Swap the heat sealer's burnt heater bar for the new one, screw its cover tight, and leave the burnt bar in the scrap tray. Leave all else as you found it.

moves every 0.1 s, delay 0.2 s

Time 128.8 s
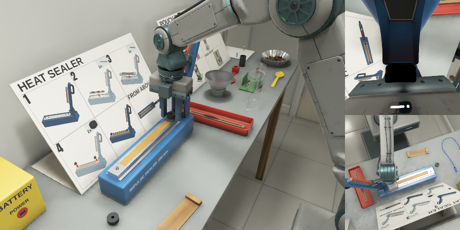C535 R499618418499600500594500465035e551523356

R500500500500463500500
R500500500500489500481
R500500499500521500500
R500500500500545500500
R500500500500557500500
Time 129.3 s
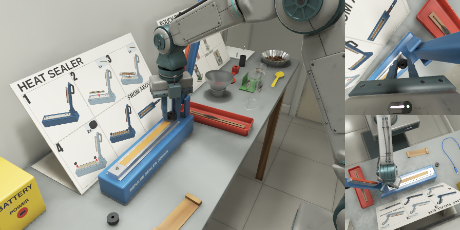C535 R499617418500600499597500524026e554523359

R500500500500560500500
R500500500500560500500
R500500500500560500500
R501500500500560500500
R501499500500556500500
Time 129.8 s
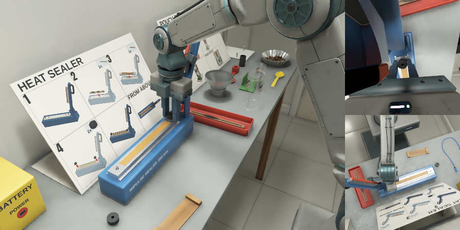C535 R499617418499600500580500440026e549523355

R501499500500536500500
R501499500500511500515
R500499500500480500509
R500500500500455500500e510498509
R500500500500442500500
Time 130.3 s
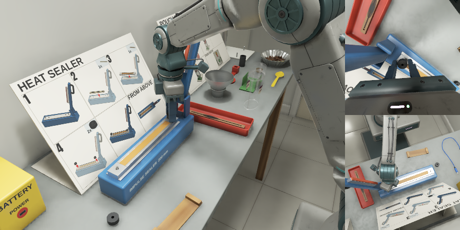C535 R499617418499600500523500403041e546524352

R501500501500440500500
R500499500500441500500
R500500500500440500500
R500500500500440500500
R500500499500444500500
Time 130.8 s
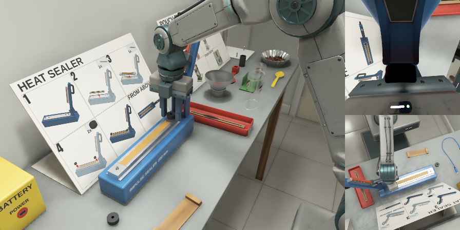C535 R499617418500600500594500465035e551523356

R500500500500464500500
R500500500500489500482
R500500500500521500500
R500500499500544500500
R500500499500557500500
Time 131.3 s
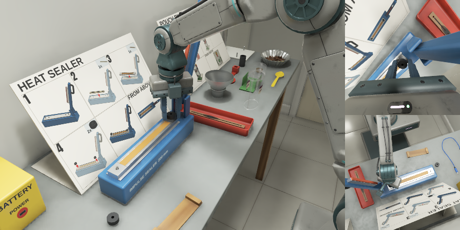C535 R499617418500600500597500524026e554523359

R499500499500560500500
R500500500500560500500
R500500500500560500500
R500500500500560500500
R500500500500556500500
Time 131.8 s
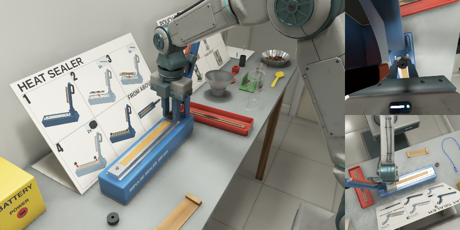C535 R499617418500600500574500433025e550523355

R500500500500536500500
R500500500500511500514
R500500499500480500509
R500500499500456500500
R500500500500443500500
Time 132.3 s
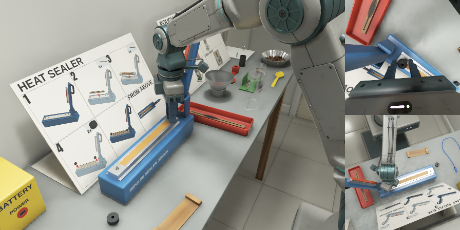C535 R499618418500600500523500403037e546524352

R500500501500440500500
R500500501500440500500
R500500500500440500500
R500500499500440500500
R500500499500444500500
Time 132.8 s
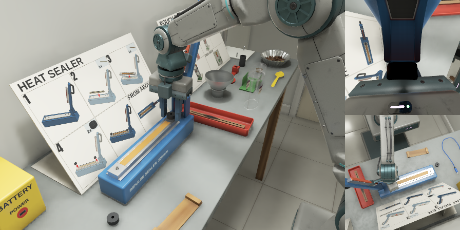C535 R499618418500600500594500465034e550523356

R500500500500464500500
R500500500500485500500
hold
hold
hold
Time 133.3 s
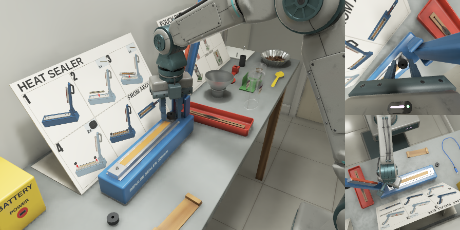C535 R498618418500600500596500529034e553523358

R500500500499523500482
R500499500499546500500
R500500500500559500500e494501494
R499500500500560500500
R500500500500560500500
R500500500500560500500
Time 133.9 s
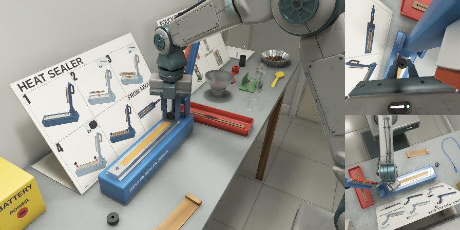C535 R499618418499600500598501478026e552523357

R500500500500560500500
R501500500500556500500
R501500500500537500500
R501500499500512500514
R501500499500480500509
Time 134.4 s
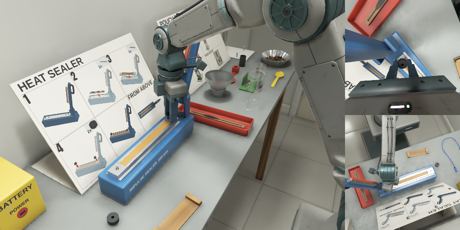C535 R499618418499600500532501405026e547524353

R501500500500455500500
R500500501500442500500
R500499501500440500500
R500499500500440499500
R500500500500440500500
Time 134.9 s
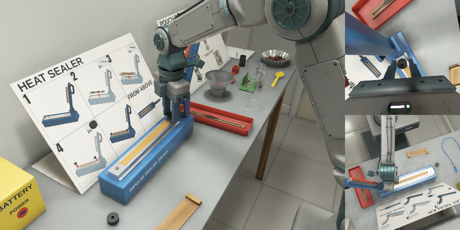C535 R499618418499600500555501417035e549523354

R500501500500440500500
R500500501500444500500
R500499500500464500500
R500500500500489500482
R500500500500520500500
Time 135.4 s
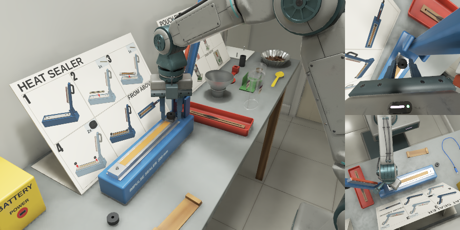C535 R499618418500600500600500506035e553523358

R500500500500544500500
R500500500500558500500
R500500499500560500500
R500500499500560500500
R500500499500560500500
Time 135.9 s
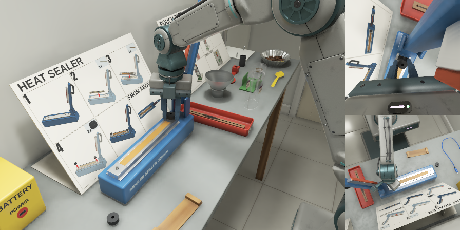C535 R499618418500600500598500478025e551523357

R500500499500560500500
R501500499500556500500
R501500500500537500500
R501500500500511500514
R501500500500479500510
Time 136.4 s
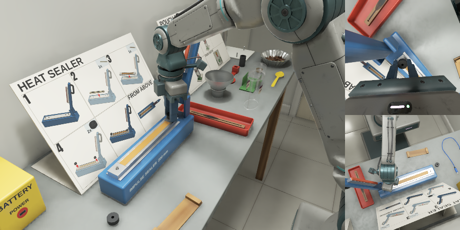C535 R499618418499600500532500405025e547524352

R500499500500455500500
R500499500500443500500
R500500500500440500500e512498511
R500500500500440500500
R500500501500441500500
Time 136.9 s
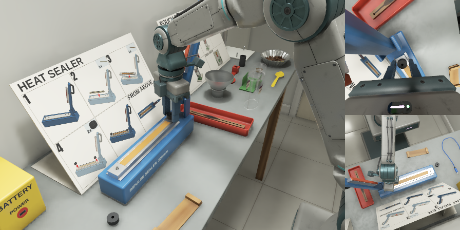C535 R499617418499600500564500423035e548523354

R500500500500441500500
R500500499500444500500
R500500500500463500500
R500500500500488500481
R500501500500521500500
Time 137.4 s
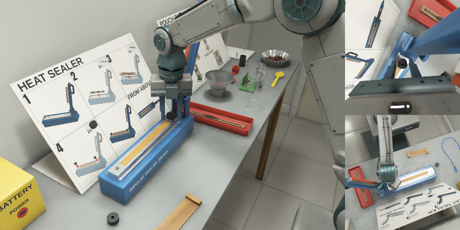C535 R499618418500600500599500515035e553523358

R500500499500545500500
R500500499500558500500
R500500499499560500500
R500500499499560500500
R500500499500560500500
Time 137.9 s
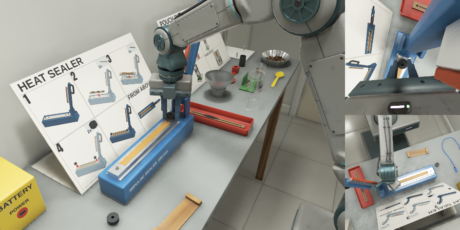C535 R499618418500600500598500478025e552523357

R500500500500559500500
R500499500500556500500
R500499500500537500500
R500499500500512500514
R501499500500479500510
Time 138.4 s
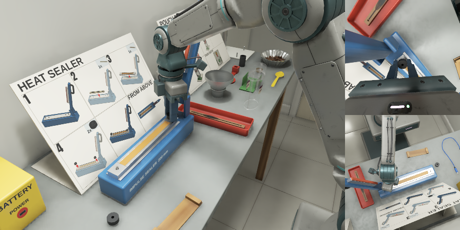C535 R499618418499600500532500405025e547524353

R501500499500455500500
R501500500500443500500
R500500500500440500500
R500500500500440500500
R500500500500440500500
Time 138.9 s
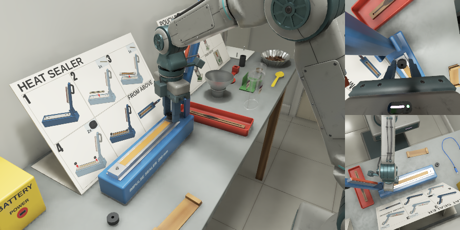C535 R499618418499600500564500423035e549523354

R500500500500440500500
R500500500500444500500
R500500500500464500500
R500500500500485500500
hold
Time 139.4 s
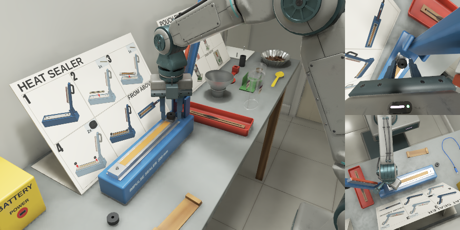C535 R499618418500600500599500516035e553523358

hold
R500500500
R500500500500513500482
R499500500500535500500
R499500499500552500500
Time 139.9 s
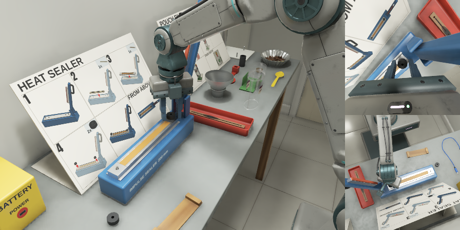C535 R499618418500600499596500528035e554523359

R500500499500559500500
R500500499500560500500e493501494
R500500500500560500500
R500500500500560500490
R500500499500560500500
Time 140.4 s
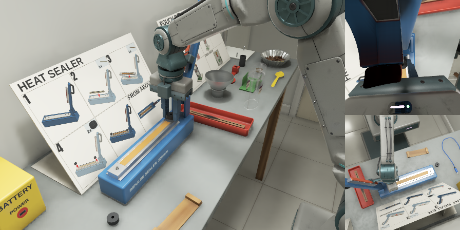C535 R499618418499600500580500440024e550523355

R500500499500547500500
R500500499500525500500
R500500499500495500515
R500500499500466500510
R500499500500447500500
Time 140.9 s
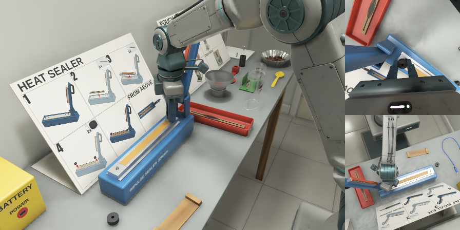C535 R499618418500600500519501402027e546524352

R501500501500441500500
R501500501500440500500
R500500500500440500500
R500499500500440500500
R500499500500440500500
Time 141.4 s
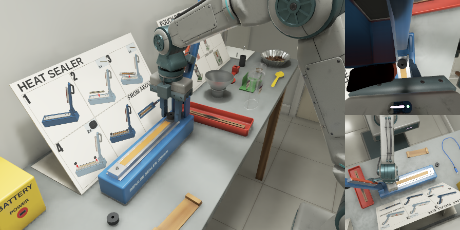C535 R499618418499600500590501456034e550523355

R500500500500453500500
R500500500500475500500
R500500499500505500482
R500501500500534500500
R499501499499553500500
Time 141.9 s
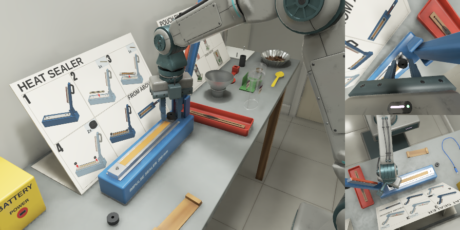C535 R498618418499600500596501528033e554523359

R500500499499559500500
R500500499500560500500
R500500500500560500500
R501500500500560500500
R501500500500560500500
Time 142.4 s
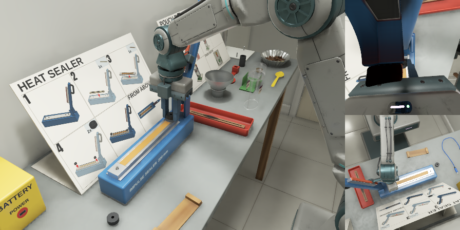C535 R499618418499600500580500441024e550523355

R501500499500548500500
R501500499500525500500
R501500499500495500515
R500500499500466500510
R500500501500448500500
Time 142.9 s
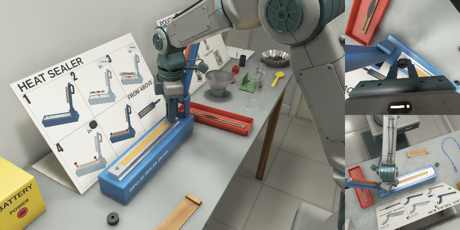C535 R499618418499600500520500402027e546524352

R500500501500441500500e512498511
R500500501500440500500
R500499500500440500500
R500500500500440500500
R500500500500440500500
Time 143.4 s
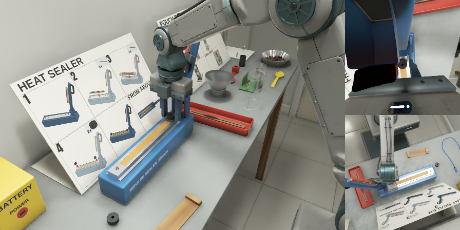C535 R499618418500600500590500456034e550523356

R501500500500453500500
R500500500500475500500
R500500500500505500482
R500500500500534500500
R500500500500553500500
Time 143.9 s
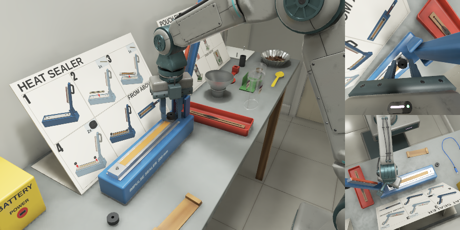C535 R499618418500600500596500528034e554523359

R500500500500559500500
R500500500500560500500
R500500500500560500500
R500500500500560500500
R500500500500560500500
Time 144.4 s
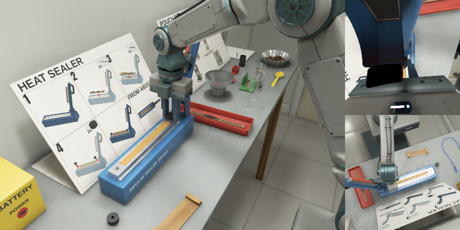C535 R499618418500600500580500440024e550523356

R500500500500547500500
R500500500500525500500
R500500500500495500515
R500500500500466500510
R500500500500448500500
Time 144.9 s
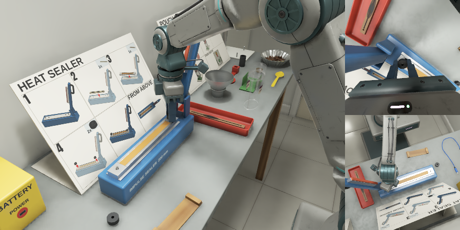C535 R499618418500600500520500402024e546524352

R501500500500441500500
R500500499500440500500
R500500500500440500500
R500500500500440500500
R500500500500440500500
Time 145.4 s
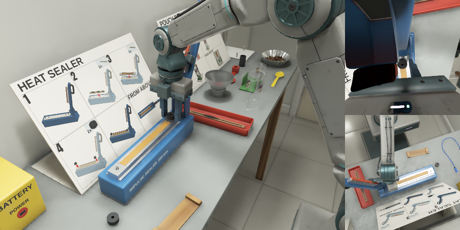C535 R499618418500600500590500456034e550523355

R500500500500453500500
R500500500500475500500
hold
hold
hold
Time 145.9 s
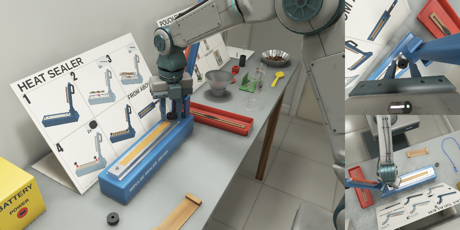C535 R498618418500600500596500529034e553523359

R501500500500524500482
R500500500500547500500
R499500500500559500500
R500500500499559500500e493501495
R500500500499559500500e493501495
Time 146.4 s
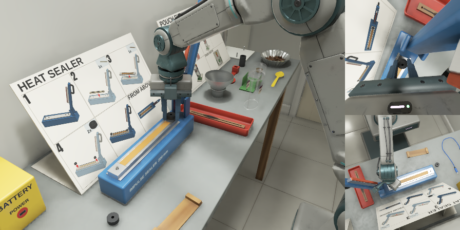C535 R499618418500600500599500488024e552523357

R500500500500560500500e492501494
R500500500500560500490
R500500500500556500500
R500500500500537500500
R500500500500512500515
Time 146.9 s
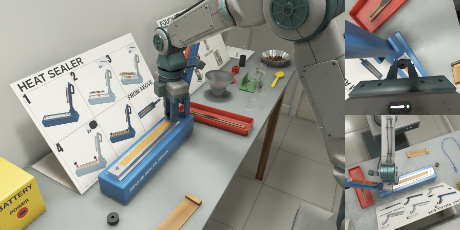C535 R499618418499600500540500408024e548523354

R500500500500480500511
R500500500500455500500
R500500500500442500500
R500500500500440500500
R500500500500440500500
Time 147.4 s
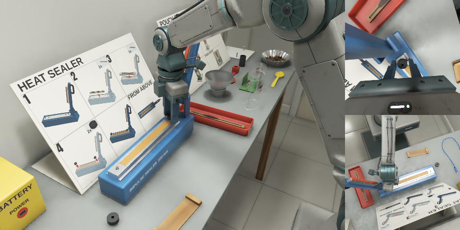C535 R499618418499600500556500417035e548523354

R500499500500440500500
R500499500500440500500
R500500500500444500500
R500500500500464500500
R500500500500489500481
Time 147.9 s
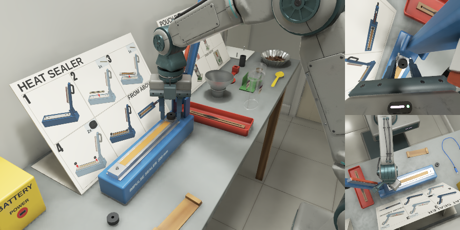C535 R498618418500600500600500507035e552523358

R500500500500521500500
R500501500500545500500
R500501500500557500500
R500501500500560500500
R500501500500560500500
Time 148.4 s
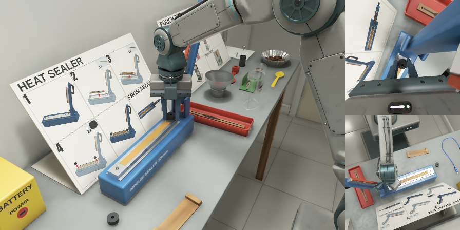C535 R499618418500600500599500488024e552523358

R500501499500560500500
R500501499500560500500
R500501499500556500500
R500501499500536500500
R500501500500511500515
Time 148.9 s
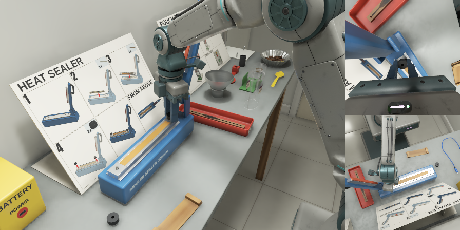C535 R499618418500600500540500408024e547523354

R500500500500480500510
R500500500500456500500
R501499500500443501500
R500499500500440500500
R500499500500440500500
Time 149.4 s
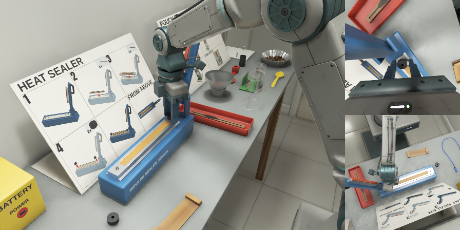C535 R499618418500600500555500417034e547524353

R500500500500440500500
R500501500500440500500
R500500500500444500500
R500500500500463500500
R500500500500489500482e505500504
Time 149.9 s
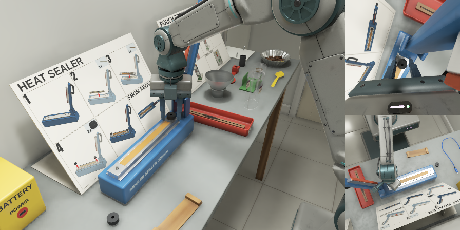C535 R499618418500600500600500496034e552523357

R500500499500521500500
R500500500500545500500
R500500500500557500500
R500500500500560500500
R500500500500560500500
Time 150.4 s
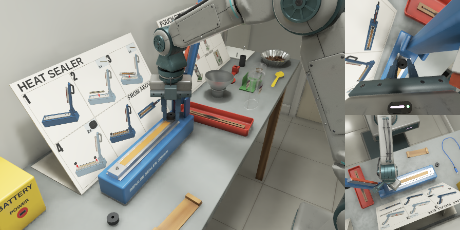C535 R499618418500600500599500488025e553523358

R500500500500560500500
R500499500500560500500
R500499500500556500500
R500499500500536500500
R500499500500511500515
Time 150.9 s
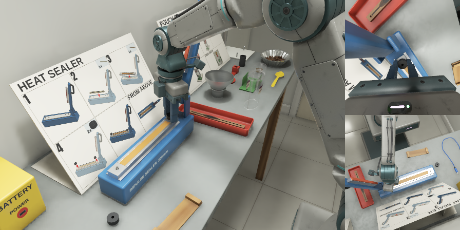C535 R499618418500600500540500408025e548524354

R500499499500480500510
R501499499500455500500
R501500500500442500500
R501500501500440500500
R500500500500441500500
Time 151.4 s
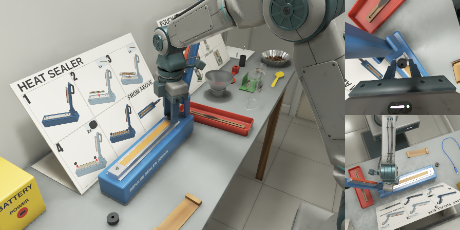C535 R499618418499600500556500417035e548523354

R500500500500441500500
R500500500500440500500
R500500501500444500500
R500500500500463500500
hold
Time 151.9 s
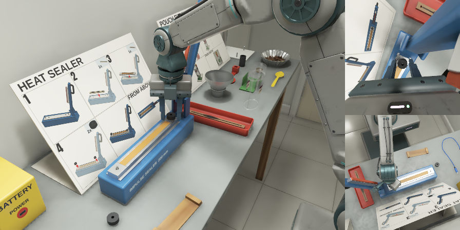C535 R499618418500600500600500506035e552523358

hold
hold
R500500500500523500465
R500500500500546500500
R500500499500559500500
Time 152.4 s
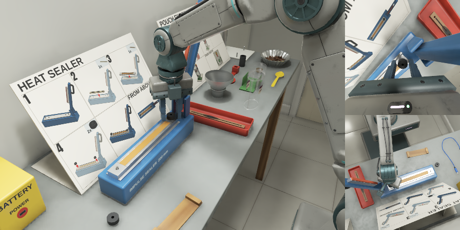C535 R499618418500600500596500528035e554523359

R500500499500558500500
R500500499500546500500
R500500499500532500500
R500500500500524500500
R501500500500523500500
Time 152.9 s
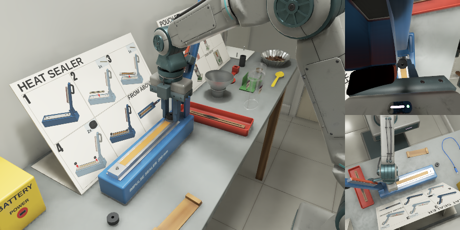C535 R499618418500600500584500446025e550523355

R501500500500523500500
R501500500500523500500
R501500500500523500500
R501500500500523500500
R501500499500523500500
